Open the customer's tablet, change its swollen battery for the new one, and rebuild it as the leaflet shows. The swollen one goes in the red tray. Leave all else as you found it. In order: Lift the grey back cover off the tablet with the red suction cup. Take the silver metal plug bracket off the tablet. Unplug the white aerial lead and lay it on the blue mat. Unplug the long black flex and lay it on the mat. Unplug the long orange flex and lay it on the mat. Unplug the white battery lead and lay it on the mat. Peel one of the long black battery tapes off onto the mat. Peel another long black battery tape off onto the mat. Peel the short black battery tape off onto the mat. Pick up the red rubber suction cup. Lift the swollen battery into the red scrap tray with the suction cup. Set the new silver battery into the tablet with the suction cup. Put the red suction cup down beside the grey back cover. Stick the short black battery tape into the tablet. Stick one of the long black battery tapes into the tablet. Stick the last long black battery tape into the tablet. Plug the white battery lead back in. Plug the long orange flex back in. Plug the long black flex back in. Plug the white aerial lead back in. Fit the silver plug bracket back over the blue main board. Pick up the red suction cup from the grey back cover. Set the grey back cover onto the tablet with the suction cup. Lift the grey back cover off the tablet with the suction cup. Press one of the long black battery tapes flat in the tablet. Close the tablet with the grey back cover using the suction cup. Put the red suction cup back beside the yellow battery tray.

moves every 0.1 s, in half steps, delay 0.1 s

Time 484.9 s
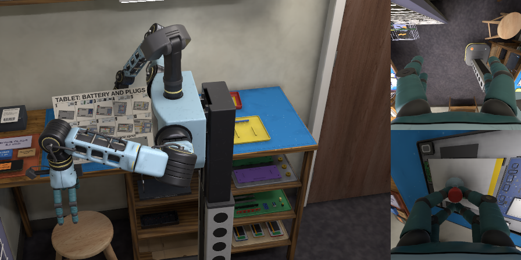C536 R395831742455589492587545520003t519490629i519509630m481504631r481494631e465724729 L421733488499600502484498599112t519566631i519434631m481434631r481566631e492699487

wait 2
R516484502500500493500
R529470505502498484500
R544462509504498475500i501468478
R555462510503498470500
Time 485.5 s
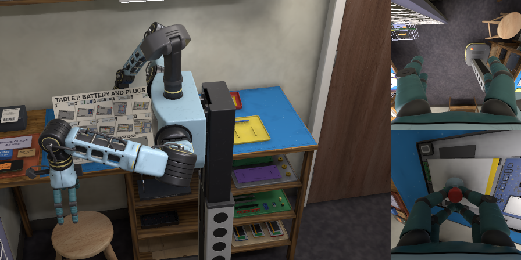C536 R399828743462592493590539520003t519490629i519509630m481504631r481494631e465719727 L421733488499600502484498599112t519566631i519434631m481434631r481566631e492700487

R568470510505498471500
R578478510505498474500
R587486511505498476500
R591490512504498478500
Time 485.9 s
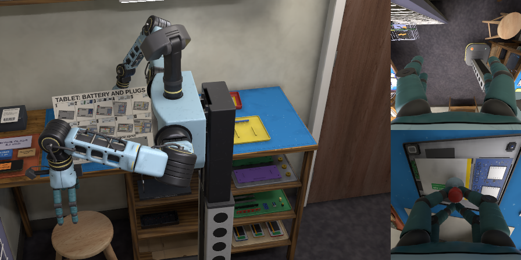C536 R409825744475597495594526522003t519490629i519509630m481504631r481494631e464711725 L421733488500600502484498599112t519566631i519434631m481434631r481566631e492700487

R591494512504498478500
R593496511504498478500
R591496510503498477500
R592496508504496478500t500522488i501467478
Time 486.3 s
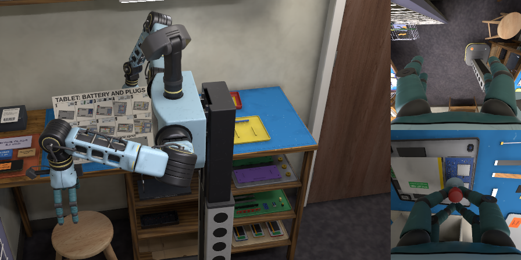C536 R423825746487599497596514524003t519490629i519509630m481504631r481494631e465706723 L421733488499600502484498599112t519566631i519434631m481434631r481566631e492699487

R592498502503498480500
R592498498504498485500
R591498490503498490500i501467478
R592500485i501467477
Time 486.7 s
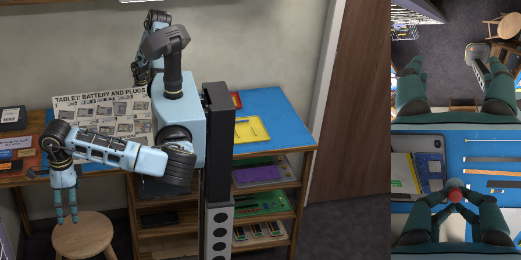C536 R438825747497600499597503525003t519490629i519509630m481504631r481494631e467702721 L421733488500600502484498599112t519566631i519434631m481434631r481566631e492699487

R591502480500500497500
R591502477
R589504473
R590504471
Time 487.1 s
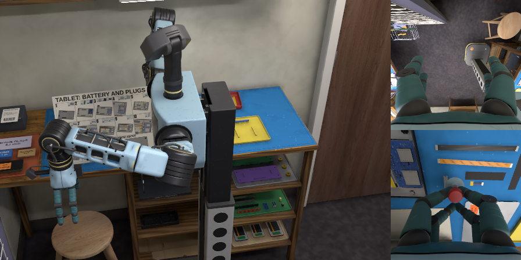C536 R453825743498600500597502525003t519490629i519509630m481504631r481494631e473700719 L421733488500600502484498599112t519566631i519434631m481434631r481566631e492699487

R588506471
R584508469
R581514464
R576518460
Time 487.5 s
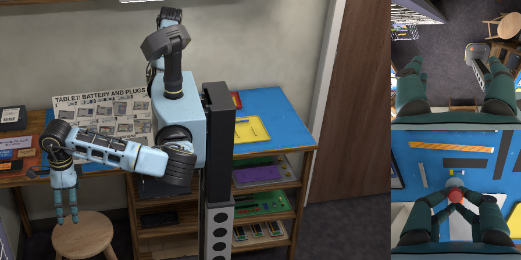C536 R467826739498600500597502525003t519490629i519509630m481504631r481494631e481699718 L421733488499600502484498599112t519566631i519434631m481434631r481566631e492699487

R569522457
R559524457
R549522459
R541520466
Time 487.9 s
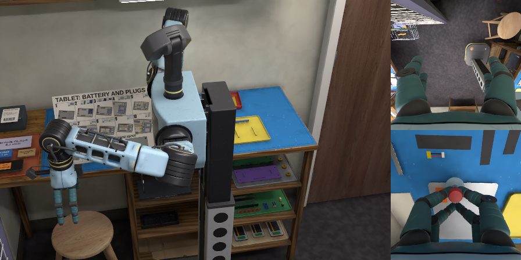C536 R478830732498600500597502525003t519490629i519509630m481504631r481494631e485701718 L421733488499600502484498599112t519566631i519434631m481434631r481566631e492699487

R527512478
hold
hold
hold
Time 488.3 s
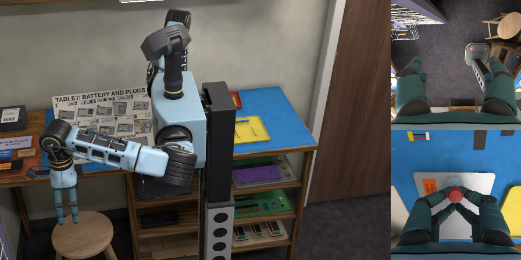C536 R482832728498600499597502525003t519490629i519509630m481504631r481494631e486702719 L421733488499600502484498599112t519566631i519434631m481434631r481566631e492699487

hold
Ri501467477
R500500500i501467477
R500502500i501467477
Ri501467477
Ri501467477
Ri501467477
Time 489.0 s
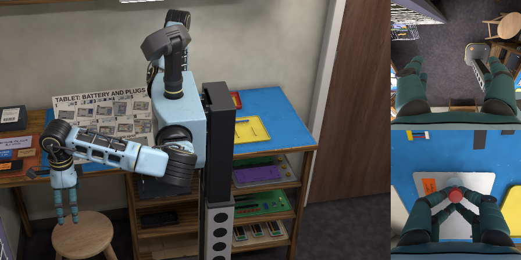C536 R482832728499600499597502525003t519490629i519509630m481504631r481494631e485702719 L421733488499600502484498599112t519566631i519434631m481434631r481566631e492699487

Ri501467477
Ri501467477
Ri501467477
Ri501467477
R500502500t500521488i501467476
Ri501467476
R502504501i501467477
R502504501i501467477
R503504500i501467476
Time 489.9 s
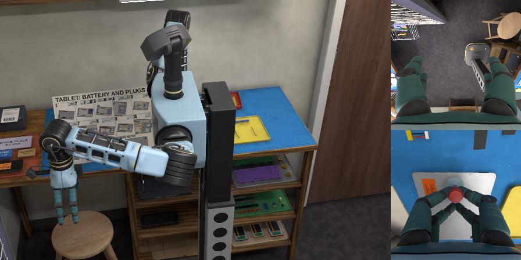C536 R482833728499600499597502525003t519490629i519509630m481504631r481494631e485703719 L421733488499600502484498599112t519566631i519434631m481434631r481566631e492699487

R501504498i501467476
R501504498i501467476
R500506500i501467476
Rt500521489i501467476
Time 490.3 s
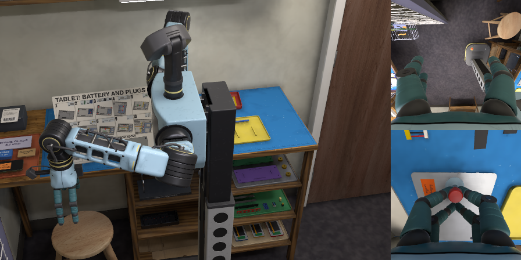C536 R482834728499600499597502525003t519490629i519509630m481504631r481494631e485704720 L421733488499600502484498599112t519566631i519434631m481434631r481566631e492699487

R500504500i501467476
R501504498i501467476
R501504498i501467476
R503504500i501467476
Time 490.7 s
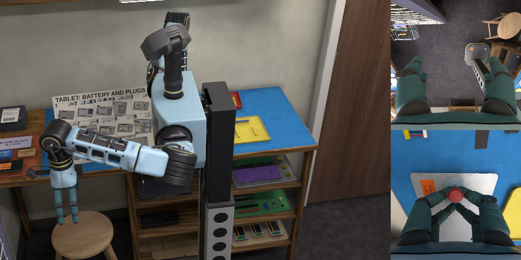C536 R482834728499600499597502525003t519490629i519509630m481504631r481494631e485704720 L421733488499600502484498599112t519566631i519434631m481434631r481566631e492699487

R502504501i501467476
R500504500i501467476
R500504500i502467476
R500500500i502467476
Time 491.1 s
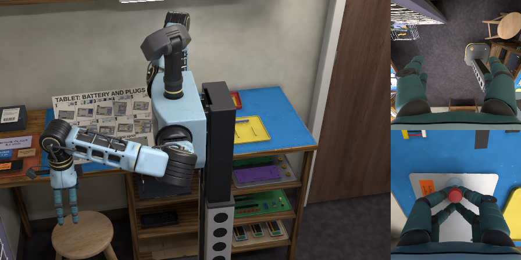C536 R482835728499600499597502525003t519490629i519509630m481504631r481494631e485705721 L421733487499600502484498599112t519566631i519434631m481434631r481566631e492699487

Ri502467477
Ri502467477
Ri502467477
Ri502467477
Ri502467476
Rt500517492i501474483m500471480r500528481
Rt500506498i501490496m500489495r500510495
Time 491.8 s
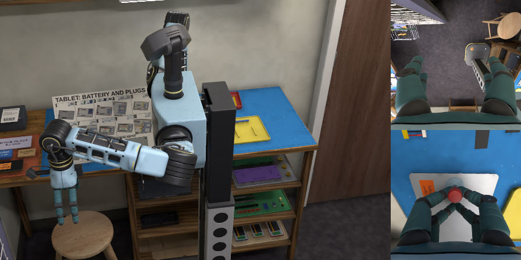C536 R482835728499600499597502525003t519490629i519509630m481504631r481494631e485705721 L421733488499600502484498599112t519566631i519434631m481434631r481566631e492699487

Rt500499500i500501500m500501500r500499500
Rt500497500i500503500m500503500r500497500
Rt500495500i500505500m500505500r500496500
Rt500482500i500518500m500521499r500481499
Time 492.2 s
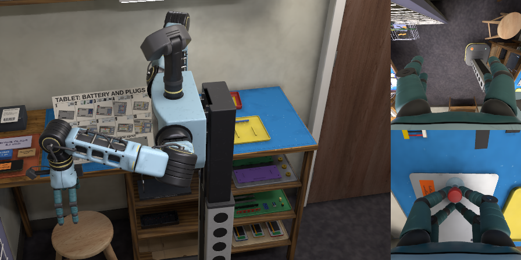C536 R482835728499600499597502525009t519487630i519512630m481507632r481492631e485705721 L421733487499600502484498599112t519566631i519434631m481434631r481566631e492699487

Rt500479501i500520501m500524500r500478500
Rt500487501i500515501
Ri500507500
Rt500501500
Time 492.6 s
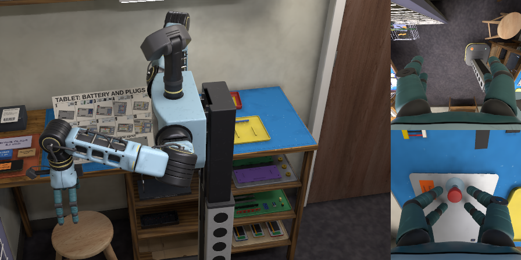C536 R482835728499600499597502525045t519468631i519530631m481529632r481472631e485705721 L421733488499600502484498599112t519566631i519434631m481434631r481566631e492699487

hold
hold
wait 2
R501484498
R503466500
